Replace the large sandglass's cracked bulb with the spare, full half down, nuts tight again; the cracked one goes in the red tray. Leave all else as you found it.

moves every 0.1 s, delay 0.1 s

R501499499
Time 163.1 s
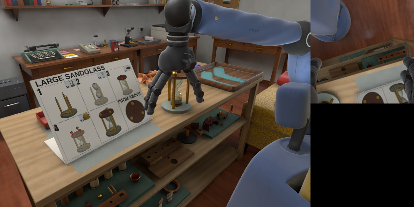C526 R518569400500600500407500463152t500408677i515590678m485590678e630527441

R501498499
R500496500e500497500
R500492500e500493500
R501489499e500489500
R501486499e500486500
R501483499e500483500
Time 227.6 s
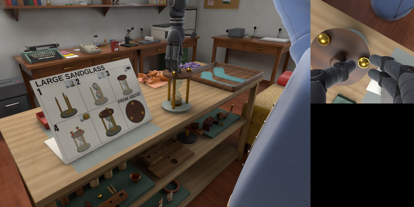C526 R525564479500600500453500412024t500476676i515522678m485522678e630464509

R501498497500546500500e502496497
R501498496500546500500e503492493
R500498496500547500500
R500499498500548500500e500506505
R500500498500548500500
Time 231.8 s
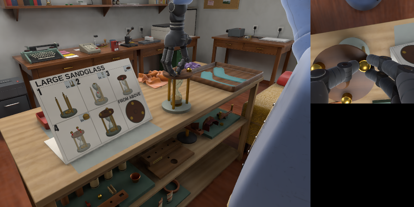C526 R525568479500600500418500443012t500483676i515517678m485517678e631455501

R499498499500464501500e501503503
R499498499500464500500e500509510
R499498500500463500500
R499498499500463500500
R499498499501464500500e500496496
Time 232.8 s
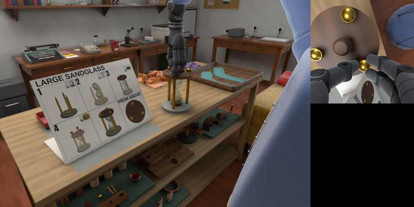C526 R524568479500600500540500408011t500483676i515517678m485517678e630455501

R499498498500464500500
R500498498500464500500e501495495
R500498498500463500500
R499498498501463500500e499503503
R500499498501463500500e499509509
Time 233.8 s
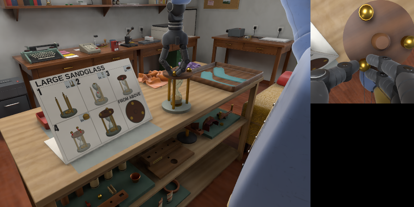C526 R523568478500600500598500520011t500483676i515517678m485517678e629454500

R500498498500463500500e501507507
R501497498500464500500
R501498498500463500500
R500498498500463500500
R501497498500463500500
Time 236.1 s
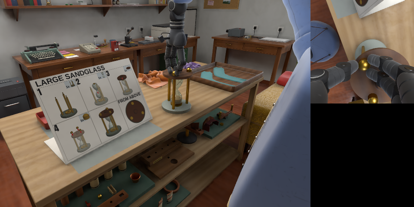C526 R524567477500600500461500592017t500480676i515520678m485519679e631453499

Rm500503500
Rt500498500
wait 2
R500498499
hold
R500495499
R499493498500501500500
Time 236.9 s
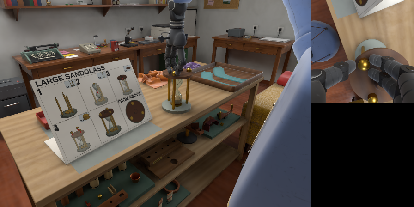C526 R524566477500600500461500592024t500476676i515522679m485523679e631453499

R499492498500510500500
R499494498500522500500
R499496498500535500500e499504505
R499498498500544500500
R499498498500548500500
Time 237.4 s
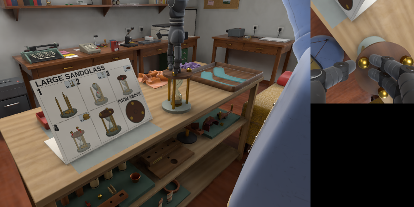C526 R524564477500600499500501600024t500476676i515522679m485523679e631453499

R499499499500548500500e497508507
R498499500500549499500
R498498500500549500500
R498498500500549500500e498509508
R500499500500549500500
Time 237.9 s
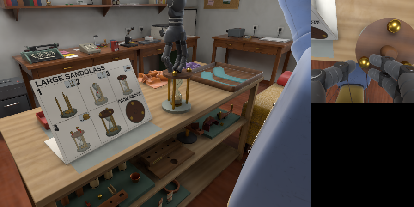C526 R523564478500600499579501562024t500476676i515522679m485523679e630457503

R499499500501549500500
R500499501501549500500e498507507
R500499500500549500500
R501499499500549500500e499508507
R501500500500549499500
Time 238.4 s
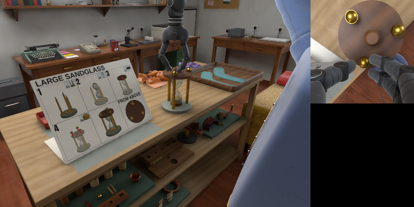C526 R523564479499600500597501475024t500476676i515522679m485523679e629461507

R501499500500549500500e499508506
R501499500500549500500
R502499499500549500500e501508507
R501499499500548500500
R502498499500547500500e503497498
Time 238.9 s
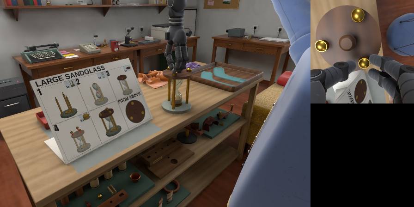C526 R524564479499600500540500408024t500476676i515522679m485523679e629465510

R502498499500546500500e505492493
R502498497500546500500
R502499498500547500500e501506504
R501499499500549500500
R501498498500549500500e500506505
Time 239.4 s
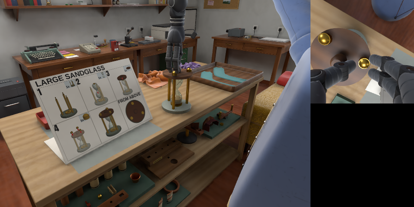C526 R525564479500600501455500411024t500476676i515522679m485523679e630464509

R501499497500547500500e503494496
R501499497500546500500e503491493
R501498496500546500500
R501499498500547500500e500507506
R500499498500548500500
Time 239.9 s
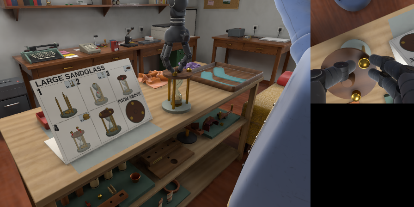C526 R525564478500600501402500478024t500476676i515522679m485523679e630463509

R499499497500549500500e499507506
R499499497500546500500e500503503
R500499497500538500500e504492493
R500500497500526500500e506484487
R500502497500513500500e505487489
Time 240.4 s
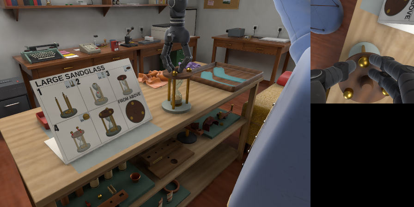C526 R525564478501600500416500554024t500476676i515522679m485523679e629463509

R500504498e503494495
R499506499
R500505499
R500504498
R500502498
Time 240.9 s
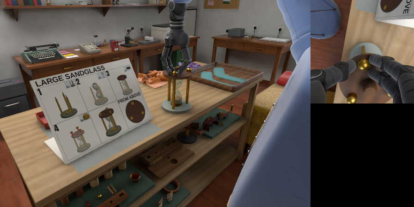C526 R525567478501600500420501560024t500476676i515522679m485523679e630460505

R500501498
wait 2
Rt500501500i500497499m500497499
Rt500504500i500494499m500494499
Ri500494500
Rt500504500i500501500m500499500
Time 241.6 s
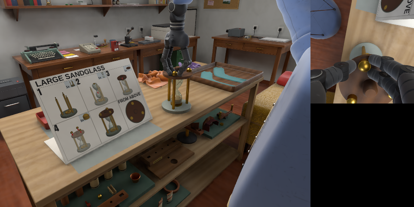C526 R525568477501600500420501560021t500478676i515521678m485521678e630460506

Rt500504500i500501500m500501500
Rt500501500i500498499m500499500
Rt500505498i500492498m500493498
Rt500510496i500487496m500488496
Rt500513494i500486495m500487495
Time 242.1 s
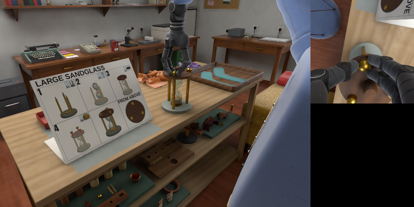C526 R525568477501600500420501560015t500482676i515519678m485519678e630460506

Ri500488496
Ri500488496
hold
Rt500512495
hold
R500498498500495500500
R501498498500487500500
R501498499500478500500e503497497
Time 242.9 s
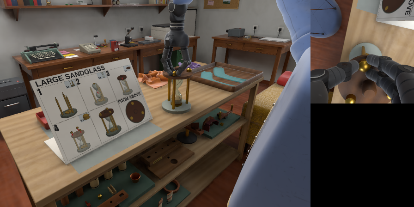C526 R525568477500600500417501555013t500482676i515517678m485518678e630460506

R501497500500469500500
R501497500500464500500e503495496
R501498500500463500500
R500498500501463500500
R500498500500463500500e502495495
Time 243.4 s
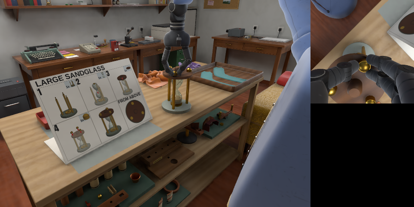C526 R525568478500600500400500499012t500483676i515517678m485518677e631458504

R500498500500463500500
R500498500500463500500
R499498500500464500500e501496496
R500498500500464500500
R500498500501463500500e501494494
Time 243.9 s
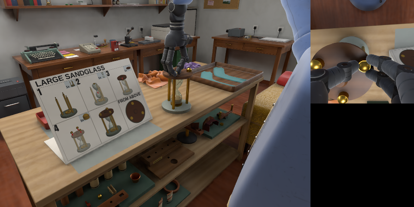C526 R525568479500600500423500436012t500483676i515517678m485517677e631455501

R499498499501463500500
R499497499500463500500e499508508
R499498499500464500500
R499498499500463501500
R499497498501463500500
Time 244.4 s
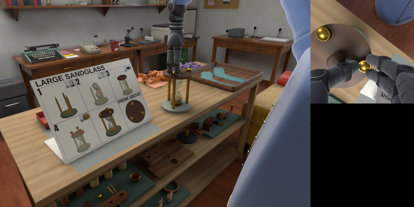C526 R524568479500600500481500402012t500483675i515516678m485517677e630455501

R499498499501463500500e499494495
R499498499500464500500e500498499
R499497498500463500500e500508509
R499498498500463500500
R499498498500464500500
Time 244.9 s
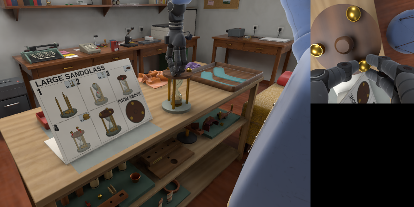C526 R524568479500600500548500412012t500483675i515516678m485517677e630455501

R499497498500464500500
R499498498500463500500e501495494
R499498498500463500500
R499498497500463500500e500504505
R500498498500464501500e500509511
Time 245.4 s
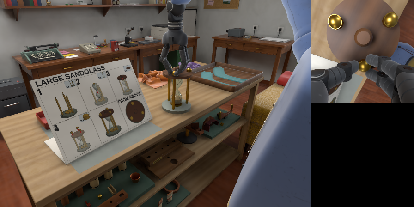C526 R523567479500600500593500463012t500483675i515516678m485517677e629453499

R500499498500464501500
R501499497501463500500
R500498497501463500500
R500498497500463500500e501495494
R501498497500464500500e502499498
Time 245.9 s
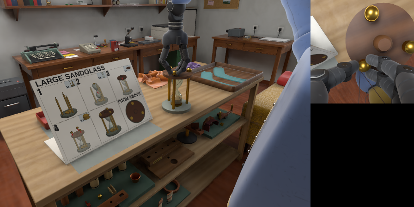C526 R523567478500600500595500530012t500483675i515516678m485517677e629454500

R501498497500464500500e500508508
R501498498500463500500
R501498498500463500500
R501498497500464500500
R501498497500464500500
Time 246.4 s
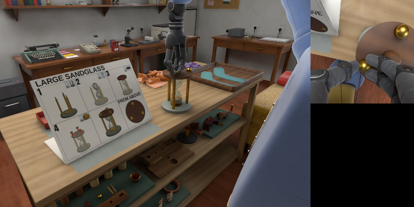C526 R523567478500600500555500583012t500483675i515516678m485517677e630454500

R501498498500463500500
R501498499500463500500e501507507
R501498499500463500500
R501498499500464500500
R501498498501469500500
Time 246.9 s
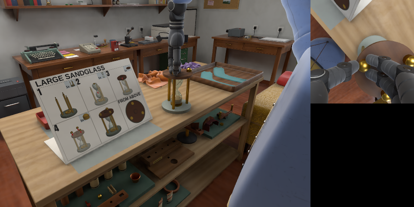C526 R524567478500600499490501599011t500483675i515516678m485517677e630454500

R501498498501477500500
R501498499500486500500
R500498499
R500498499500499500500
hold
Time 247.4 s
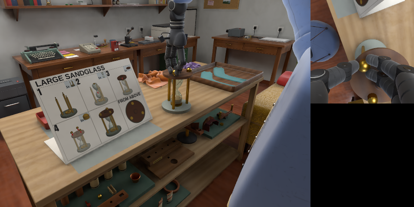C526 R524566477500600500461500592011t500483675i515516678m485517677e631453499

hold
R500496498
R500491498
R500484499500501500500
R499479500500502500500
R497478504500509500500
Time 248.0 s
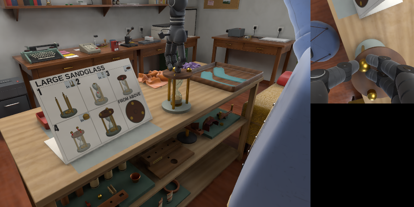C526 R524562477500600500461500592011t500483675i515516678m485517677e632452498

R494479510500519500500
R490485515500528499500e494499499
R487490520501534499500
R485495523501536500500
R484497525501536500500
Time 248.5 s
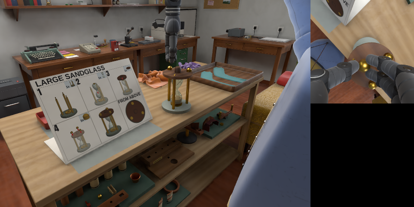C526 R519554486500600500506500600011t500483675i515516678m485517677e630451496

R483499528500536500500e484509508
R481500530501536500500
R480501532501536500500
R481501534501536500500e481508505
R483503534501536500500e483501498
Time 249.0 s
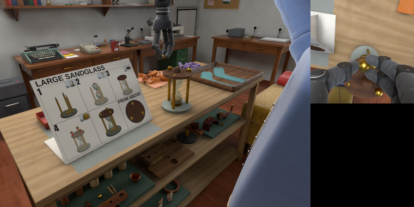C526 R510555503500600499567501574011t500483675i515516678m485517677e621456501

R484503531502536500500
R485504527502536500500e483511507
R485508525501536501500
R485515523501536501500
R486524521501536500500e482523516
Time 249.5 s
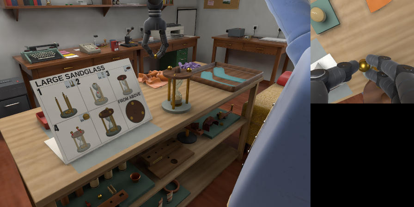C526 R501559519500600499599500515011t500483675i515516678m485517677e612460503

R487533518501535500500
R489538514501533500500
R493541510501531500500
R497542505501528500500
R499542501501525501500e498529519
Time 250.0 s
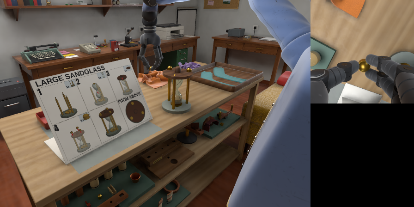C526 R496578528501600500589499455011t500483675i515516678m485517677e604474512

R499541499501522501500
R500538498500518501500
R500535499500513500500
R501529500500509500500
R501524499500507500500e497516508
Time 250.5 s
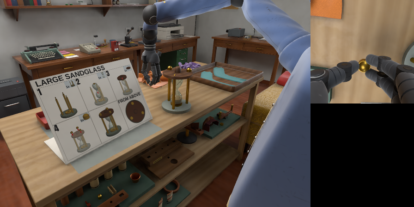C526 R495600528500600500569500428011t500483675i515516678m485517677e602488521

R501517499500505501500
R501512498
R501507498500501500500
R500502498
hold
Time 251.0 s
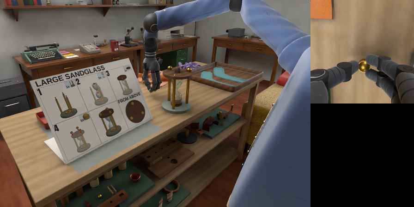C526 R496608528500600500564500423011t500483675i515516678m485517677e602493524

hold
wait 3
R500498500
hold
hold
R500500499
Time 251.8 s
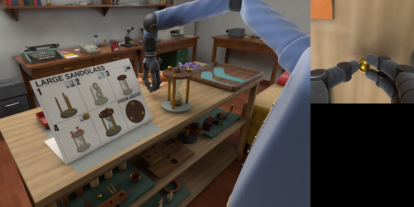C526 R496608528500600500564500423011t500483675i515516678m485517677e602493524

R500501499
R500504498
R500506498
R500507499
R500507499
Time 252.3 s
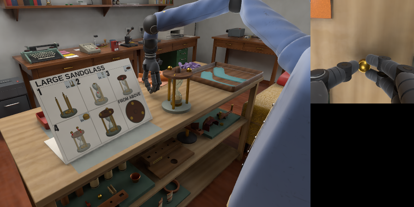C526 R496610528500600500564500423011t500483675i515516678m485517677e601494524

R500507499
R500506499
R500504499
R500502499
R500500499
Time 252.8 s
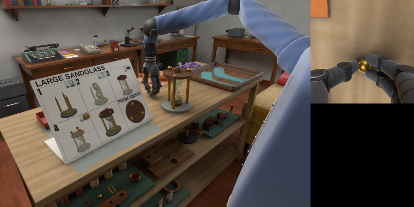C526 R496614528500600500564500423011t500483675i515516678m485517677e601497525

hold
hold
R500499498
R500500498
hold
R501500499
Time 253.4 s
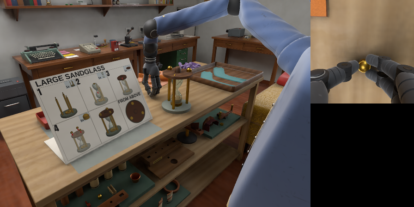C526 R496615528500600500564500423011t500483675i515516678m485517677e601497525

hold
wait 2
Rt500506498i500495499m500495499
Rt500499500i500499500m500499500
Rt500498500i500501500m500501500
Rt500497500i500503500m500503500
